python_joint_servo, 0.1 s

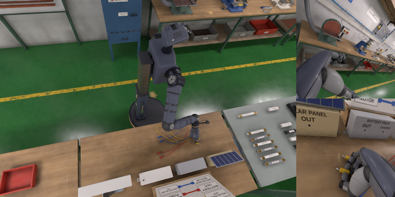R joints -36 51 6 109 1 -87 148, 272 -589 -4, 33 -27 -90, -50 -86 8, 1, tips 18 34 105, 19 57 108, 6 43 72, -10 40 64, -21 39 58. L joints -3 28 24 141 -3 -73 104, 477 449 362, 96 -6 -29, -8 -99 -8, 96, tips 15 12 123, 21 -106 124, 4 -106 125, -13 -107 122, -28 -104 102. Torso joints 811. Base. Camera -349 -774 1310, 19 45 -87, 97 -24 8
right.servo_j([-0.637, 0.888, 0.107, 1.902, 0.009, -1.520, 2.588])
right.gripper.move(0.001)
right.move_thumb(0.018, 0.034, 0.105)
right.move_index(0.019, 0.057, 0.108)
right.move_middle(0.006, 0.043, 0.072)
right.move_ring(-0.010, 0.040, 0.064)
right.move_little(-0.021, 0.039, 0.058)
left.servo_j([-0.052, 0.488, 0.427, 2.459, -0.046, -1.279, 1.821])
left.gripper.move(0.096)
left.move_thumb(0.015, 0.012, 0.123)
left.move_index(0.021, -0.106, 0.124)
left.move_middle(0.004, -0.106, 0.125)
left.move_ring(-0.013, -0.107, 0.122)
left.move_little(-0.028, -0.104, 0.102)
torso.move(0.811)
base.move(0.000, 0.000, 0.000)

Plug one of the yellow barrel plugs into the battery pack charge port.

right.servo_j([-0.636, 0.888, 0.105, 1.899, 0.008, -1.520, 2.588])
right.gripper.move(0.000)
right.move_thumb(0.018, 0.042, 0.102)
right.move_index(0.020, 0.049, 0.103)
right.move_middle(0.006, 0.043, 0.069)
right.move_ring(-0.010, 0.040, 0.062)
right.move_little(-0.021, 0.039, 0.057)
left.servo_j([-0.051, 0.488, 0.426, 2.459, -0.047, -1.281, 1.821])
